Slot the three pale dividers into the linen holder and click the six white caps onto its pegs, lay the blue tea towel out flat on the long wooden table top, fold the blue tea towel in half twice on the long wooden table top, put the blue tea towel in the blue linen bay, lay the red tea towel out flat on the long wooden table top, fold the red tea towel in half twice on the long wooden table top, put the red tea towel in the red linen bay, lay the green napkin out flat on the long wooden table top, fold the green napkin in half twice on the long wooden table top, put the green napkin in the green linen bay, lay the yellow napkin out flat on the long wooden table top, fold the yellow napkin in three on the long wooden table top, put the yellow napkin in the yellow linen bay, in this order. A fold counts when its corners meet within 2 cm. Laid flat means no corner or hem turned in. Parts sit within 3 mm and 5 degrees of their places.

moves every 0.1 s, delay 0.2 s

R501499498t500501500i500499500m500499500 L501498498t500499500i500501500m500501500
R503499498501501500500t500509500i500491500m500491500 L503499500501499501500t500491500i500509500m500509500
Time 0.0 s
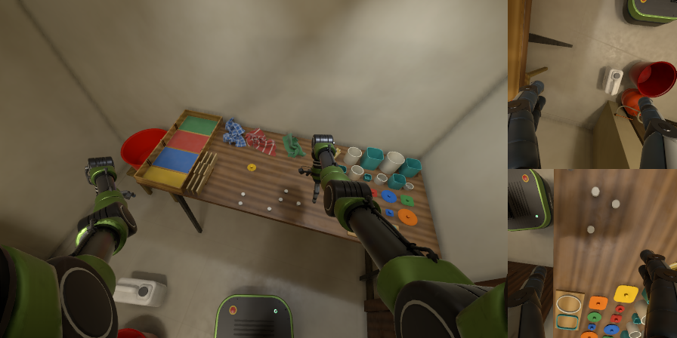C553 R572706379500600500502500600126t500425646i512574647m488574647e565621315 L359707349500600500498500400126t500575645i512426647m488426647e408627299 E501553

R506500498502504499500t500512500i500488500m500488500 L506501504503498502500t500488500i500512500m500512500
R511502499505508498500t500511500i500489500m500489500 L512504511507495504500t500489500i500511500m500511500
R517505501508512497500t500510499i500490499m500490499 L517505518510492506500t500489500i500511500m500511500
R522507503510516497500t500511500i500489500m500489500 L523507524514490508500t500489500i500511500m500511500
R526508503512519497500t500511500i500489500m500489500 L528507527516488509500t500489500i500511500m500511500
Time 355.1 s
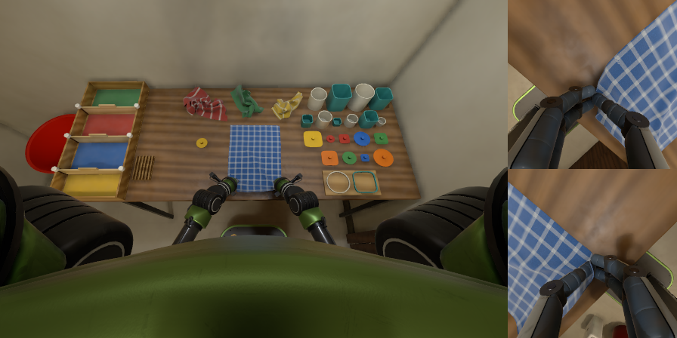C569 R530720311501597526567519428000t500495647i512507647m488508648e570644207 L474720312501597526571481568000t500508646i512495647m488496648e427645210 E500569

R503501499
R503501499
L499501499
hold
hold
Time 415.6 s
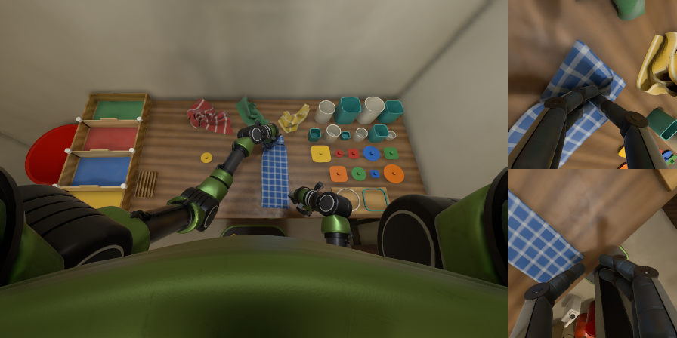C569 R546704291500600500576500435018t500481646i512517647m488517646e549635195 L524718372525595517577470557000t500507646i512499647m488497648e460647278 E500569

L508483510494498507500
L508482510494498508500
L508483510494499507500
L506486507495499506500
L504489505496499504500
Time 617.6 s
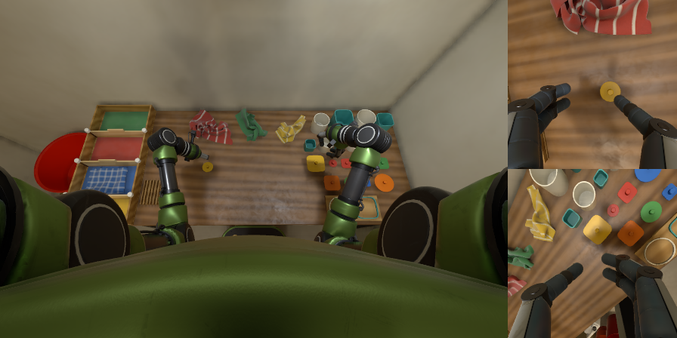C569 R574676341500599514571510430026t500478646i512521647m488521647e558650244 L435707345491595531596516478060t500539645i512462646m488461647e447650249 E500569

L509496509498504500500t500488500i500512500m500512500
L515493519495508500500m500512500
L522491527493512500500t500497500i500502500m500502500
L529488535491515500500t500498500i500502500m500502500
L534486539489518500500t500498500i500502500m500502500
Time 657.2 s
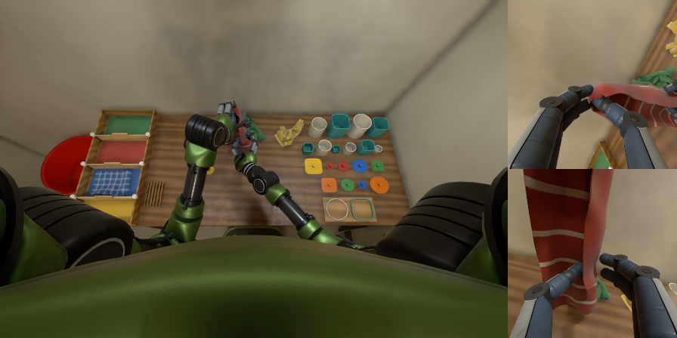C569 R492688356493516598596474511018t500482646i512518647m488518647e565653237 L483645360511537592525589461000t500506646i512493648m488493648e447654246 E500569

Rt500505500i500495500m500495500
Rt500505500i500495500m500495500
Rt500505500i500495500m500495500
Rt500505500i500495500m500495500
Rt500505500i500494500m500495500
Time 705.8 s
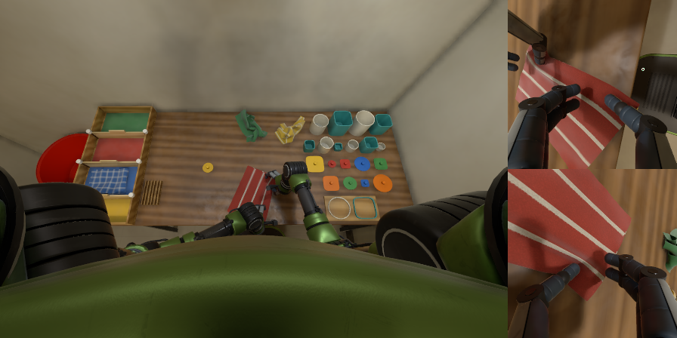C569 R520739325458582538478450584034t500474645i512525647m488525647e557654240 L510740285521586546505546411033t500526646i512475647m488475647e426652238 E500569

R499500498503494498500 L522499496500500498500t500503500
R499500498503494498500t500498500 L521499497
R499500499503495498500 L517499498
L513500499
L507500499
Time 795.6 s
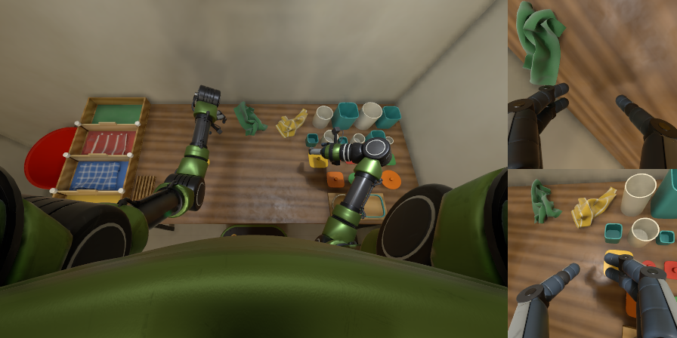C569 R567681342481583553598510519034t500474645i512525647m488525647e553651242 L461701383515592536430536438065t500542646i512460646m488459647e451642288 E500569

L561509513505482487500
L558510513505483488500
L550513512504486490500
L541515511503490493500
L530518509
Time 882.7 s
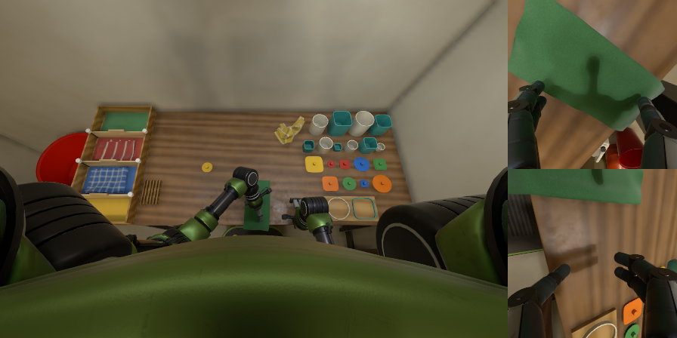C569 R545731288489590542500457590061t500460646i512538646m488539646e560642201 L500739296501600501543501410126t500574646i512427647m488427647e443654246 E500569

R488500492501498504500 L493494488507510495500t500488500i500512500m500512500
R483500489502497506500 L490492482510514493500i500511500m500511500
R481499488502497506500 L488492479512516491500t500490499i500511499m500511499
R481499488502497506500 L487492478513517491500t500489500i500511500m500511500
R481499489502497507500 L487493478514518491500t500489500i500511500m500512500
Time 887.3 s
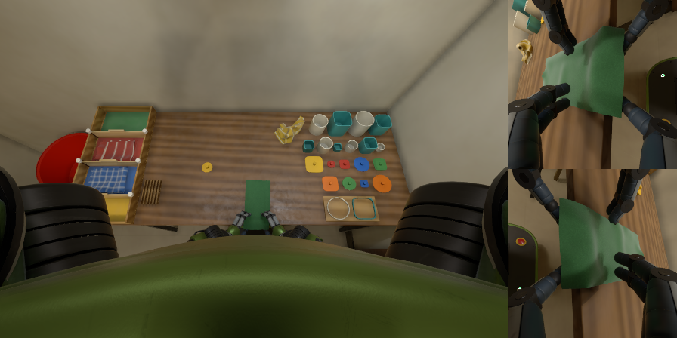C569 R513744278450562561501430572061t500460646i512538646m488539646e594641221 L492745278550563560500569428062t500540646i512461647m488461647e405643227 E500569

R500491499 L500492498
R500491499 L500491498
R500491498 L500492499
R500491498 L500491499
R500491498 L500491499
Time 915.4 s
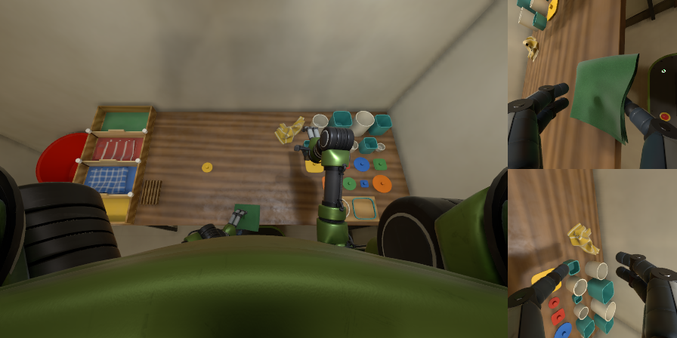C569 R552683350488568572506428569065t500458646i512541647m488541647e555654239 L487738278547564560499569428066t500542646i512459646m488459647e401639221 E500569

hold
Lt500496500i500504500m500504500
L500501498t500495500i500505500m500505500
L500501497t500495500i500505500m500505500
L500502496t500495500i500505500m500505500
Lt500495500i500505500m500505500
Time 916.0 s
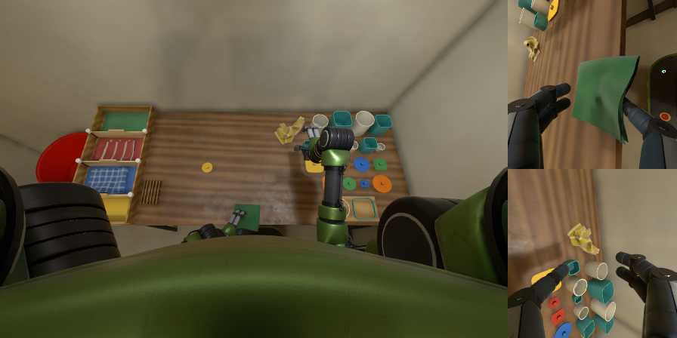C569 R552683350488568572506428569065t500458646i512541647m488541647e554654239 L487737278547564561499569428059t500539646i512463647m488462647e401639221 E500569

L501502497t500495500i500505500m500505500
L501502497t500495500i500505500m500506500
L501502496t500495500i500505500m500506500
Lt500495500i500505500m500506500
L500501496t500494500i500505500m500506500
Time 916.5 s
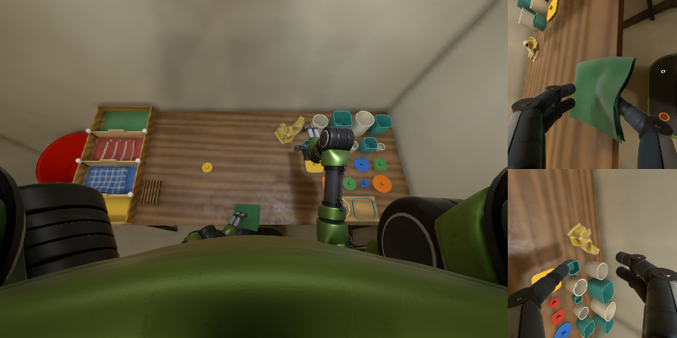C569 R552683350488568572506428569065t500458646i512541647m488541647e555654239 L487738277547564561499569428046t500532646i512469647m488469647e399639223 E500569

L500502497t500494500i500505500m500506500
L500502496t500494500i500505500m500506500
L501502496t500494500i500505500m500506500
Lt500494500i500505500m500506500
L501501497t500494500i500505500m500506500
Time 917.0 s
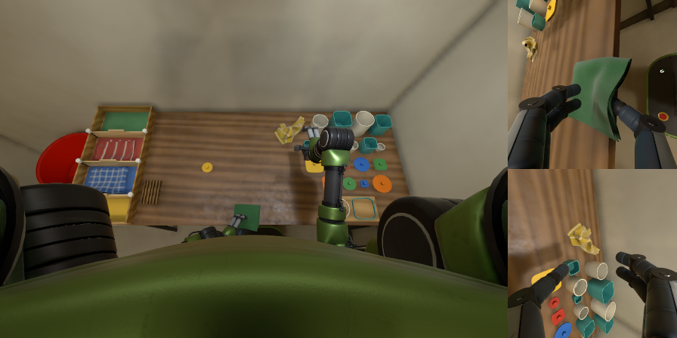C569 R552683350488568572506428569065t500458646i512541647m488541647e555654239 L487739276547564561499569428029t500524646i512476647m488478647e398639226 E500569

L500502497t500494500i500505500m500506500
L500502496t500494500i500505500m500506500
L500502496t500494500i500505500m500506500
L501502497t500494500i500505500m500506500
L501503497t500494500i500505500m500506500
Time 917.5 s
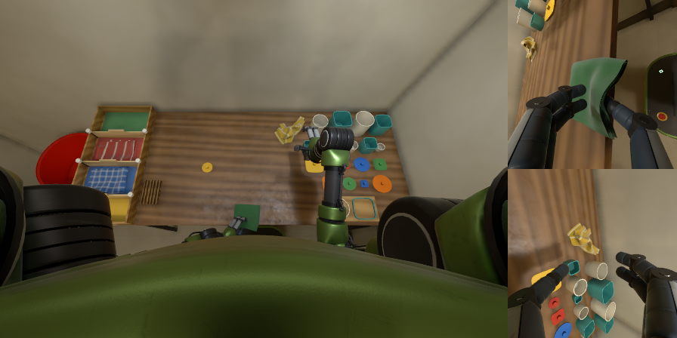C569 R552683350488568572506428569065t500458646i512541647m488541647e555654239 L487739275547564561499569428013t500515646i512484647m488487647e397639229 E500569

L500503497t500494500i500505500m500506500
L500503497t500494500i500505500m500507500
L500502496t500494499i500505500m500507499
L500502496t500495499i500506499m500508498
L500502496t500497498i500507499m500505498
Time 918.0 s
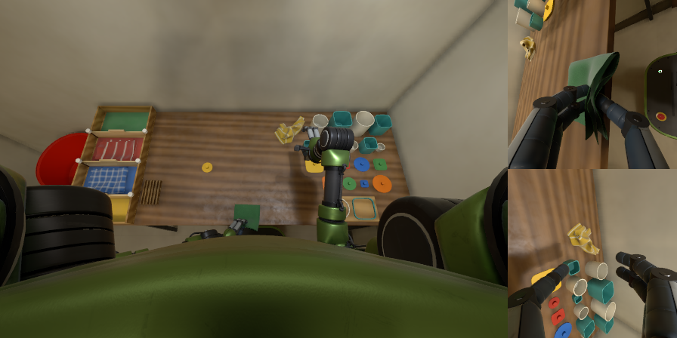C569 R552683350488568572506428569065t500458646i512541647m488541647e555654239 L488740274547564561499569428001t500509647i512489647m488493648e397640231 E500569

L500503497i500508499
L500502497i500508499
L500502497i500508499
Lt500493497i500505497m500507497
Lt500489496i500507496m500509496
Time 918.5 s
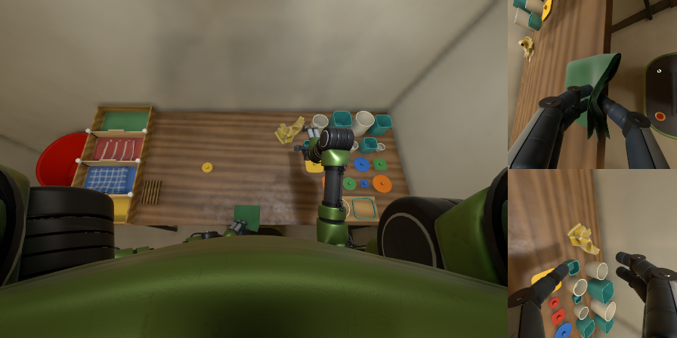C569 R552683350488568572506428569065t500458646i512541647m488541647e555654239 L487741273547564561499569428001t500511647i512493648m488493648e396640234 E500569

hold
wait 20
L501497501499500500500
L501493503498500500500t500487494i500510496m500511495
L500487505496500500500t500485493i500511495m500513494
L499481506494500500500
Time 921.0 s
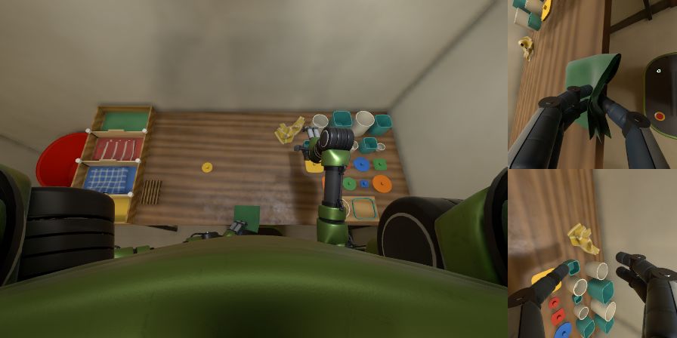C569 R552683350488568572506428569065t500458646i512541647m488541647e555654239 L487742272547564560499569427000t500510647i512493648m488493648e396640235 E500569

L499477507493500500500t500485493
L500474508492500500500
L500473511492500500500
L499471514492499499500
L499470518492498499500
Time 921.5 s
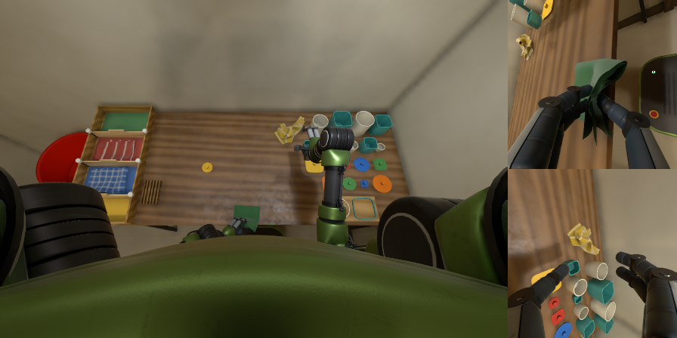C569 R552683350488568572506428569065t500458646i512541647m488541647e555654239 L487735275547569556499563423000t500510647i512493648m488494648e400638219 E500569

L498468520492497499500
L498468522493496500500
L496468523493495500500
L493470523494493500500
L490472523495490500500
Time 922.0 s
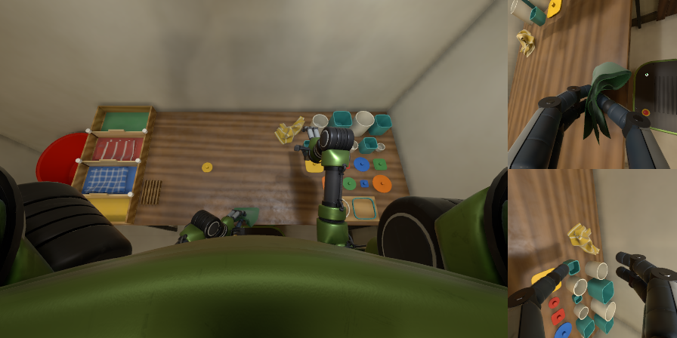C569 R552683350488568572506428569065t500458646i512541647m488541647e554654240 L486724281546574549502554416000t500510647i512493648m488494648e413638205 E500569

L486476524496487499500
L483480524497484499500
L480482524497482499500
L480483524497481499500
L479484525497480500500
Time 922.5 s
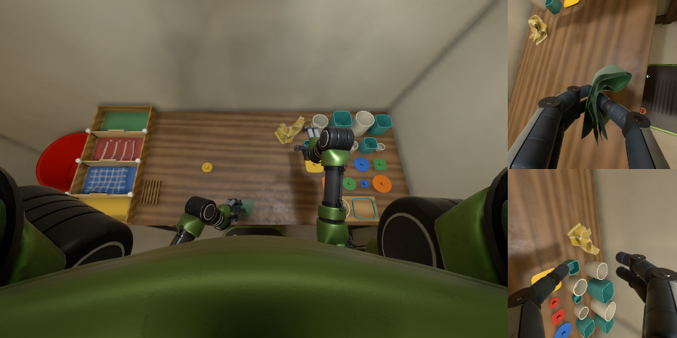C569 R552683350488568572506428569065t500458646i512541647m488541647e554654239 L482713290540577549513548413000t500510647i512493648m488494648e425640201 E500569

L479484526497480500500
L478484527497480499500
L476484528497480499500
L471486532498480498500
L467489535498480498500
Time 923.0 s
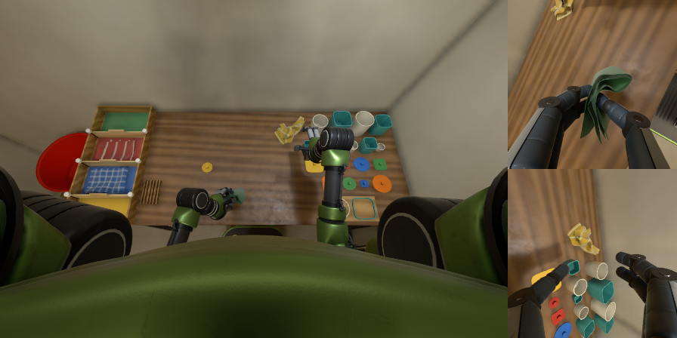C569 R552683350488568572506428569065t500458646i512541647m488541647e554654239 L474707301527579555536544418000t500510647i512493648m488494648e435642201 E500569

L463491539497480497500
L461492542497480497500
L460492543497481497500
L460492544497481497500
L461492544497481497500
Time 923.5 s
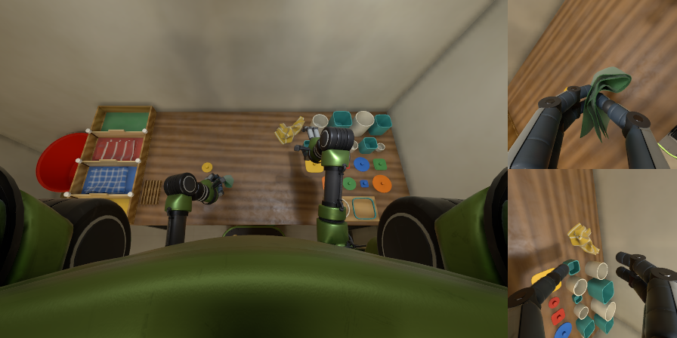C569 R552683350488568572506428569065t500458646i512541647m488541647e554654239 L461703315515581557558540429000t500510647i512493648m488494648e446646209 E500569

L461492545497480497500
L461491544497480497500
L460491544498480497500
L460490544498480496500
L459490544498480496500
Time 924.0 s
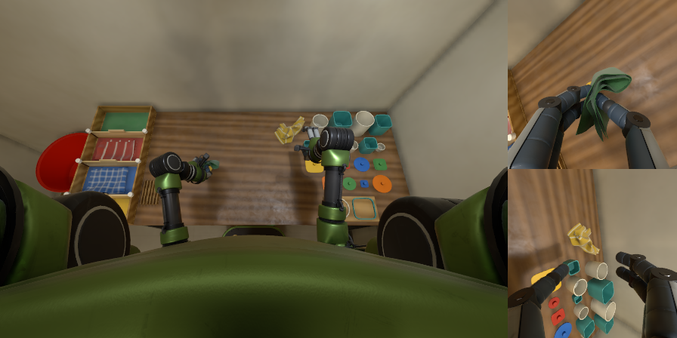C569 R555683349489568572507428569065t500458646i512541647m488541647e555654238 L449700333505583556575534443000t500510647i512493648m488494648e450652227 E500569

L459490544497482496500
L459489543497483496500
L460488544498486496500
L460486545499488496500
L459484546499490496500
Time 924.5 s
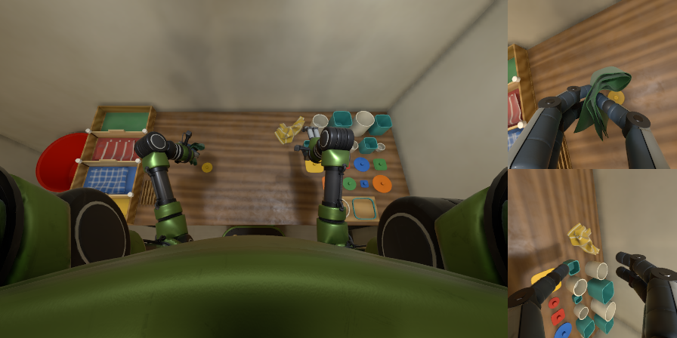C569 R555683349489568572507428569065t500458646i512541647m488541647e555654238 L433697350496585553589528463000t500510647i512493648m488494648e446654245 E500569

L459483546499491495500
L460484546499491495500
L460485546499492495500
L462485546500492495500
L462483546500492495500
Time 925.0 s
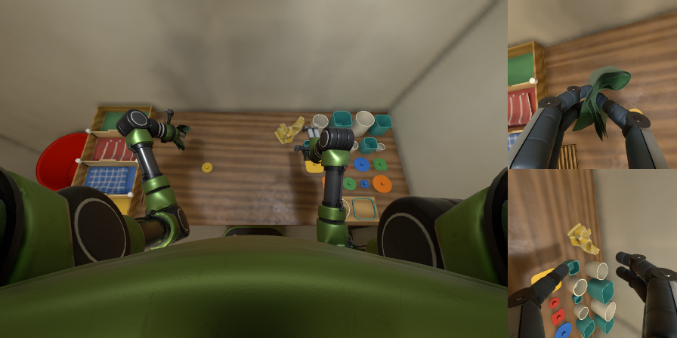C569 R555683349489568572507428569065t500458646i512541647m488541647e556654238 L418692368494586550595521476000t500510647i512493648m488494648e438652266 E500569

L462483546500492494500
L462482547499492494500
L461483547499492494500
L463483547499492495500
L464484545500492495500
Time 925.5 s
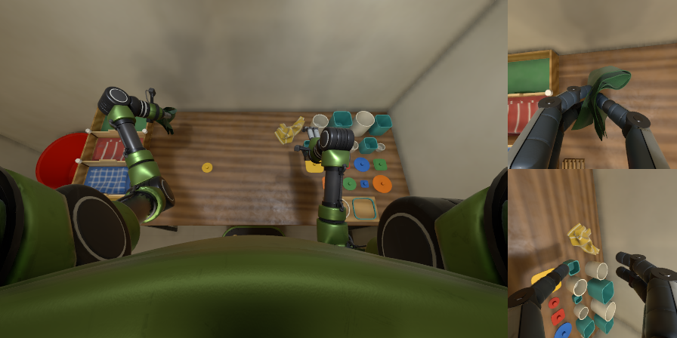C569 R555683349489568572507428569065t500458646i512541647m488541647e556654238 L403686387495587548598514486000t500510647i512493648m488494648e427644285 E500569

L466484542500493496500
L473485534500494496500
L480488524
L488492514500497498500
L494495506
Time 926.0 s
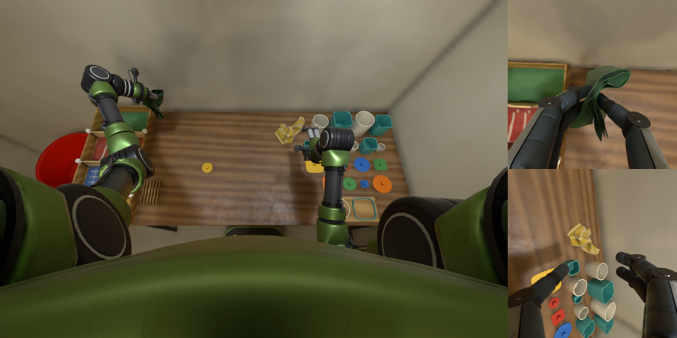C569 R555683349489568572507428569065t500458646i512541647m488541647e556654237 L390681404496588547600507495000t500510647i512493648m488494648e416630303 E500569

hold
hold
hold
hold
hold
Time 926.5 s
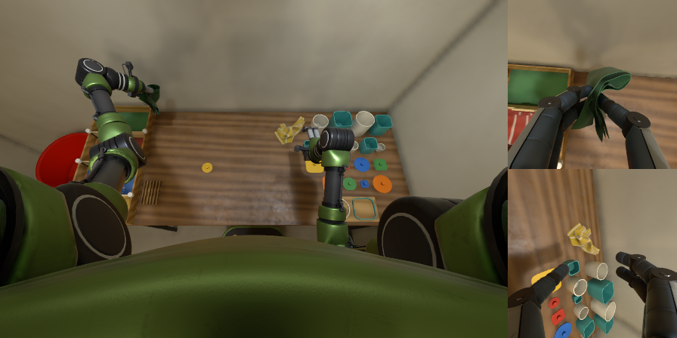C569 R555683349489568572507428569065t500458646i512541647m488541647e556654237 L386679408497588547600505498000t500510647i512493648m488494648e413625307 E500569

hold
L502498499
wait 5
B500502500
B500509500
B500519500
B500530499
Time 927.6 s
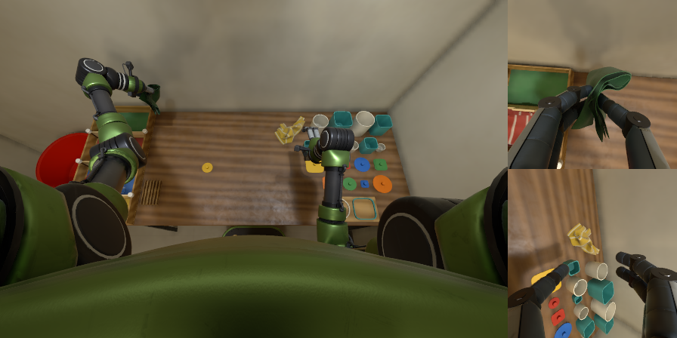C569 R555683349489568572507428569065t500458646i512541647m488541647e556654237 L386679408497588547600505498000t500510647i512493648m488494648e413625307 E500569

B501539499
B501547499
B501553500
B500558500
B500561499
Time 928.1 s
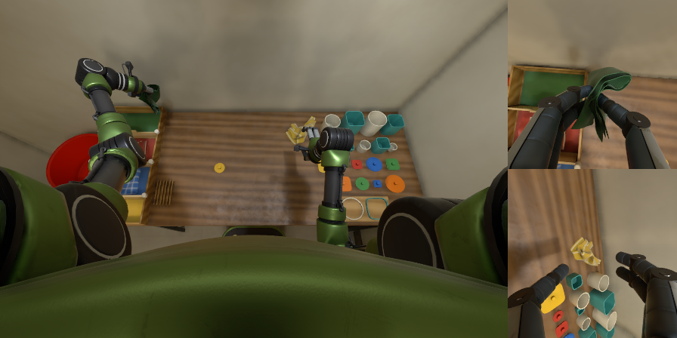C569 R549680350488568572505428569065t500458646i512541647m488541647e554651239 L379676406496588547600505500000t500510647i512493648m488494648e410622305 E500569

B501562499
L501498498 B501561499
B501558499
B500554499
Li500511495 B500549500
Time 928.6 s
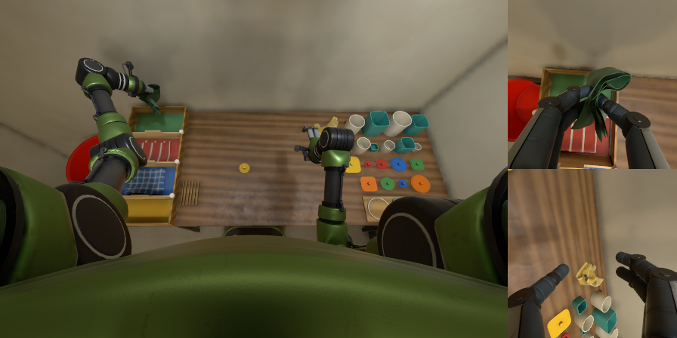C569 R549681352488568572506428569065t500458646i512541647m488541647e554652240 L380677409496588547600505499000t500510647i512493648m488494648e411623308 E500569

B500541500
B501532500
B501522500
B500512500
L504498499500500501500
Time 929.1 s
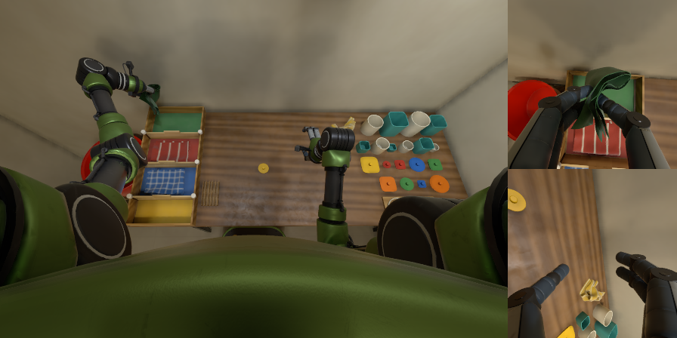C569 R550682351488568572505428569065t500458646i512541647m488541647e554654240 L380679408496588547600504499000t500510647i512493647m488494648e410625307 E500569

hold
hold
hold
hold
hold
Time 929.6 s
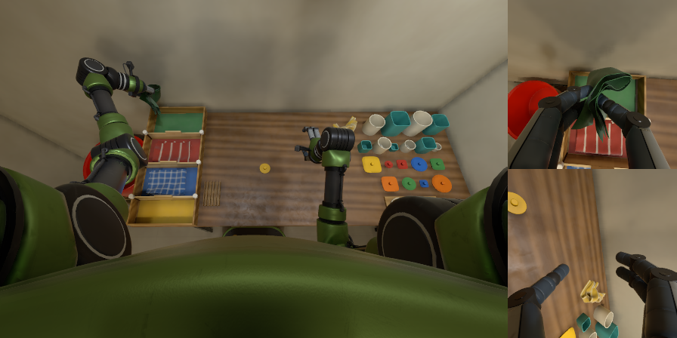C570 R553683353487568572505428569065t500458646i512541647m488541647e555654241 L383678408495588546600505500000t500510647i512493647m488494648e411626307 E500569

hold
hold
hold
hold
hold
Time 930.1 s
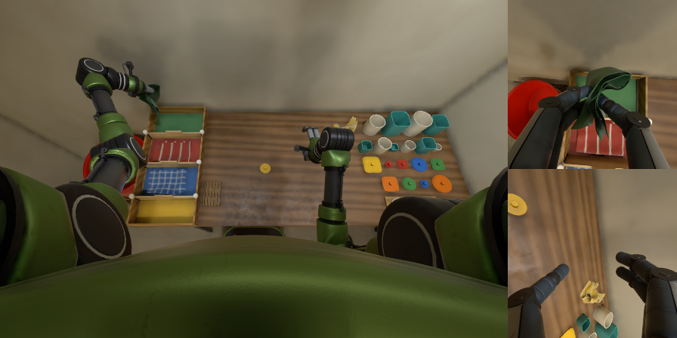C570 R553683353487568572505428569065t500458646i512541647m488541647e556654241 L383679408495588546600505500000t500510647i512493647m488494648e412625307 E500569

hold
R500501499 L500501499
R500506499e500506502 L500505499e500505501
R501513499e500514502 L501512499e500513501
R501522499e500522501 L501521498e500521501
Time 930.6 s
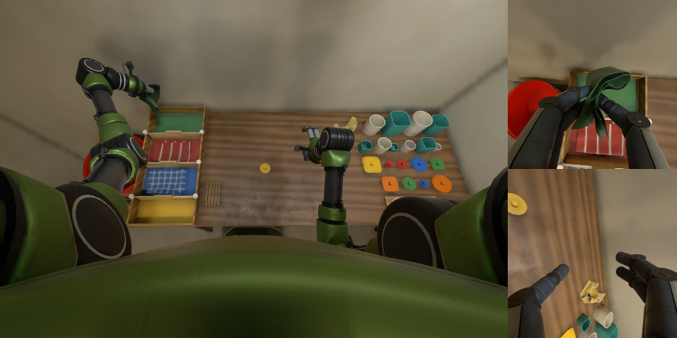C570 R553683353487568572505428569065t500458646i512541647m488541647e556654241 L383679408495588546600505500000t500510647i512493647m488494648e412626307 E500569

R501529499e500526501 L501529499e500525501
R501533499e500528500 L501532499e500527502
R501532499e500529500 L501531499e500527502
R501530499e500529501 L501529499e500528501
R501529499e500529501 L501528499e500528501
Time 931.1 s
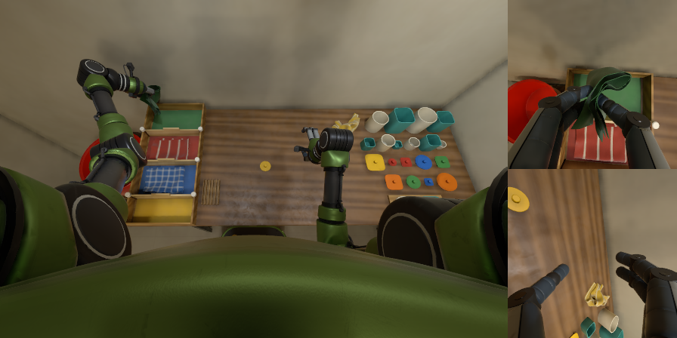C569 R551684352488568572506428569065t500458646i512541647m488541647e553652240 L382679409496588546600505499000t500510647i512493647m488494648e410623308 E500569

R501530499e500529501 L501529498e500528501
R501528499e500529502 L501527499e500528501
R501528499e500529501 L501527499e500528501
R501528499e500529501 L501527499e500528501
R501529499e500529501 L501528499e500528501
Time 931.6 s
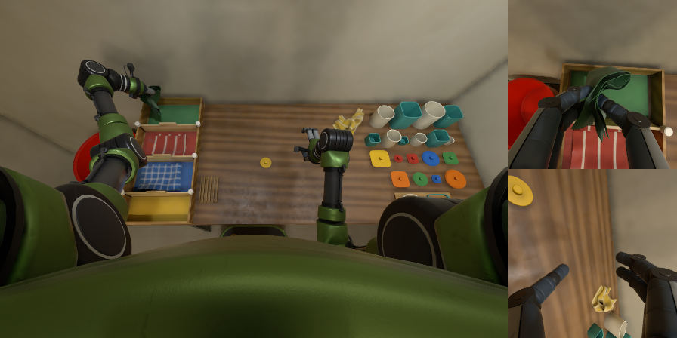C569 R551686348488568572505428569065t500458646i512541647m488541647e554654236 L382682404496588546600505500000t500510647i512493647m488494648e410626303 E500569

R500528499e500529501 L501528499e500528501
R500526499e500529502 L501526499e500528501
R500521499e500529503 L501520499e500528501
R501514499 L501512499
hold
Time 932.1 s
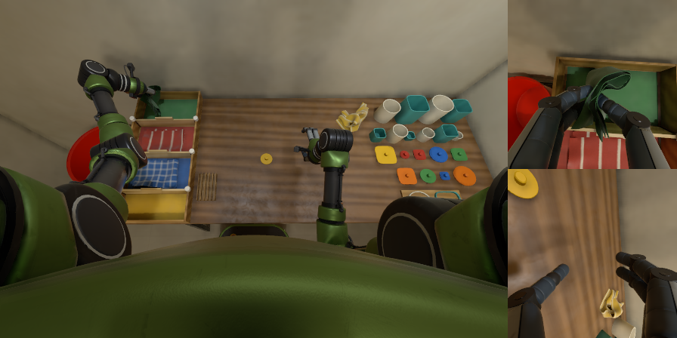C569 R550686353488568572506428569065t500458646i512541647m488541647e552654242 L381682411496588547600505499000t500510647i512493647m488494648e408626310 E500569

hold
hold
hold
hold
hold
hold
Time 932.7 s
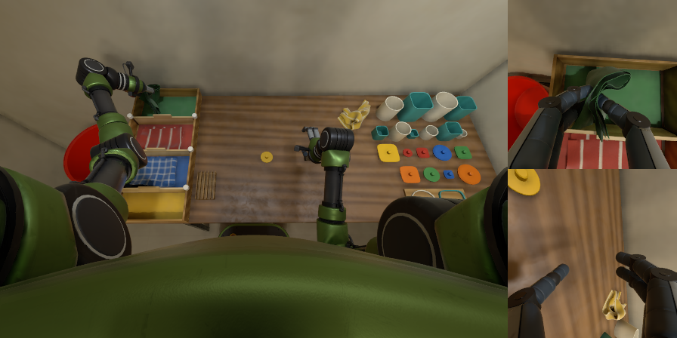C569 R549683346487568572505428569065t500458646i512541647m488541647e553654235 L379679400495588546600505501000t500510647i512493647m488494648e408625300 E500569

L500501498500500501500
L498502498500500502500
L497504497500500504500
L496506497500500506500
L496509497501499507500
L497511498501499508500
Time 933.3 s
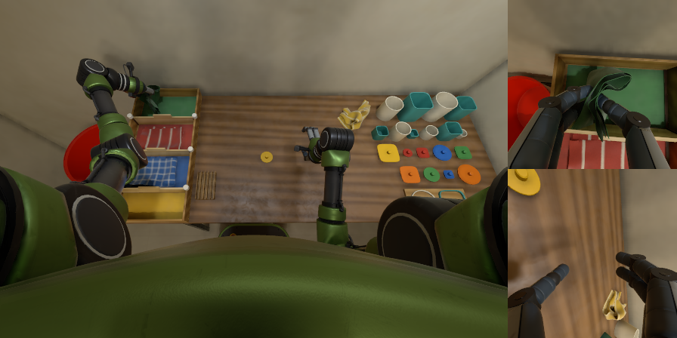C569 R549683346487568572505428569065t500458646i512541647m488541647e553654235 L378680400493588546600508501000t500510647i512493647m488494648e408626299 E500569

L501512498501499508500
L505512499500500508500
L508513499500500508500
L511513499500500508500
L512513498500500508500
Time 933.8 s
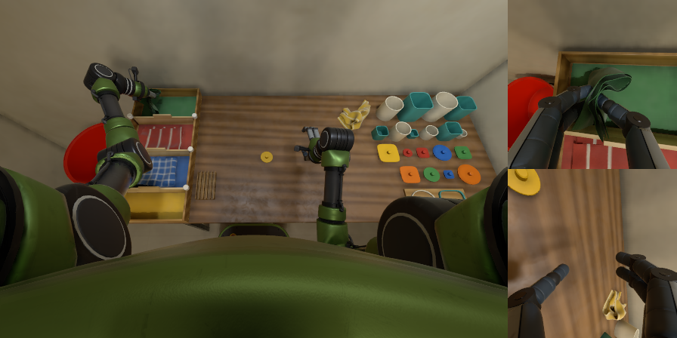C569 R549683346487568572505428569065t500458646i512541647m488541647e553654235 L377685400484587547598518501000t500510647i512493648m488494648e411628298 E500569

L514513498500500507500
L515514498500500506500
L516514499500500505500
L517515500500500505500
L517515500500500504500
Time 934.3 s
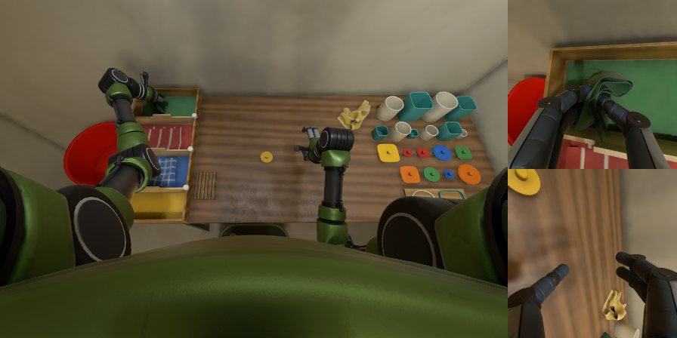C569 R549684346487568572505428569065t500458646i512541647m488541647e552654235 L382690400476585546596527501000t500510647i512493648m488494648e416632296 E500569

L517514500501500504500
L517513499501500504500
L516512498500500504500
L516511498500500503500
L515510499500500503500
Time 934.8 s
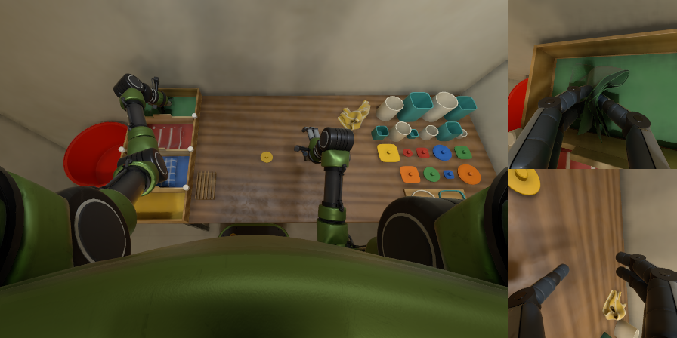C569 R549684346487568572505428569065t500458646i512541647m488541647e552654235 L388696400471584547595532501000t500509646i512493648m488494648e420635294 E500569

L515510499
L516509499500500502500
L516509499
L515509499500500502500
L514508499
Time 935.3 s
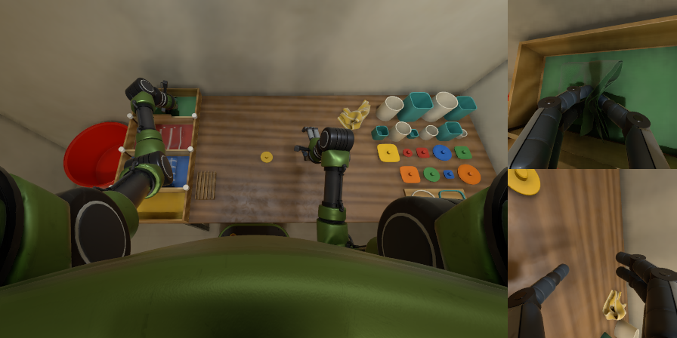C569 R549684346487568572505428569065t500458646i512541647m488541647e552654235 L393700400468583546594535501000t500509646i512493648m488494648e424637293 E500569

L511507499
L509505499500500501500
hold
hold
hold
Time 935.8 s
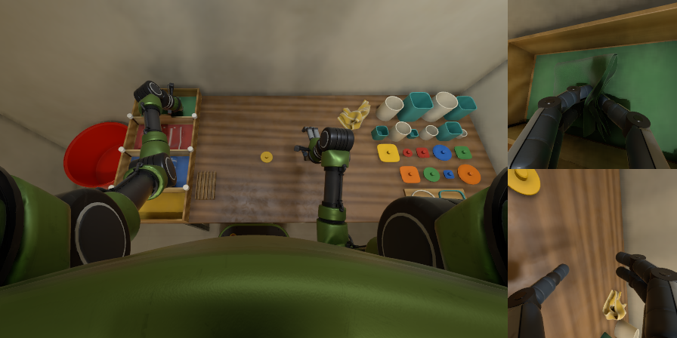C569 R549684346487568572505428569065t500458646i512541647m488541647e552654235 L398703400467582546593537501000t500509646i512493648m488494648e426638292 E500569

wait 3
L500499499
hold
hold
L501499499500500499500t500488494i500509496m500510495
L503498499500500498500t500499497i500499498m500499498
L506498499500500495500t500510499i500488499m500487499
L509497499501500493500t500514499i500485499m500483499
L511497499501500491500t500514501i500485500m500484500
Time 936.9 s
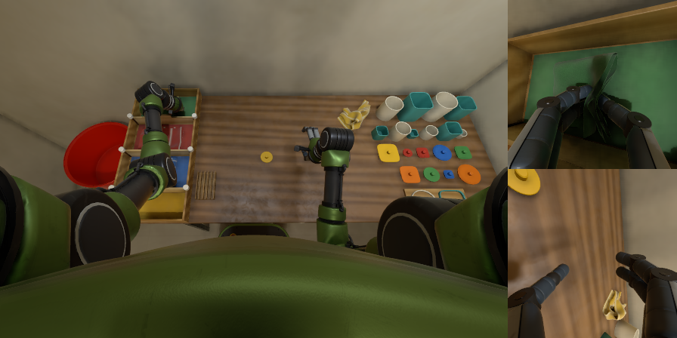C569 R549684346487568572505428569065t500458646i512541647m488541647e552654235 L399704400467583546593536501000t500510645i512492647m488493647e426638292 E500569

L512497499500500490500t500508500i500492500m500491500
L512497498500500489500t500503500m500497500
L512497499500500488500
L512496499500500488500
L512493500500500489500
